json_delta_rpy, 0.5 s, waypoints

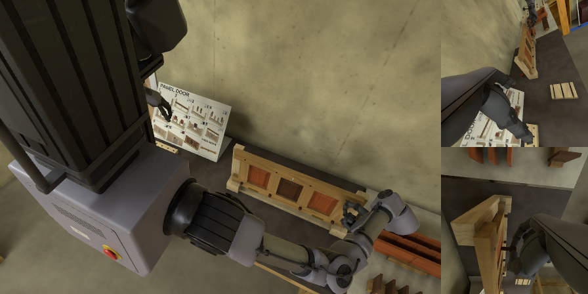R 491 -523 221, 46 83 -31, -28 -19 -94, 2, tips 16 32 109, 21 54 110, 5 44 66, -12 42 58, -27 39 53. L 440 260 374, 0 1 -100, -50 87 1, 96, tips 15 12 123, 26 -105 124, 5 -106 125, -16 -106 122, -40 -102 103. Base. Camera -195 -339 1141, 60 29 -74, 45 -89 2

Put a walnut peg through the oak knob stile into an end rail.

{"right": {"position": {"x": 8.0, "y": -0.3, "z": 1.2}, "rotation": {"roll": -0.2, "pitch": -0.7, "yaw": 0.5}, "grip": 0.00, "thumb": {"thumb_x": 0.7, "thumb_y": 5.2, "thumb_z": -1.9}, "index": {"index_x": 0.0, "index_y": -4.0, "index_z": -2.0}, "middle": {"middle_x": 0.0, "middle_y": 0.0, "middle_z": -0.5}, "ring": {"ring_x": -0.2, "ring_y": 0.8, "ring_z": -0.8}, "little": {"little_x": -0.2, "little_y": -0.1, "little_z": 0.1}}, "left": {"position": {"x": 0.0, "y": 0.1, "z": 0.0}}}
